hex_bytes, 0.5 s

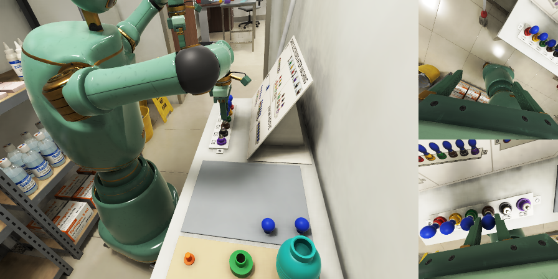R 11 419 697, 1 100 0, -19 0 -98, 28. L -137 240 972, 0 100 0, 10 0 -99, 110. Camera 489, -7 61 79, 99 11 0

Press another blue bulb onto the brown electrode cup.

7FD7FF8A5800800800D80800801800800800800000
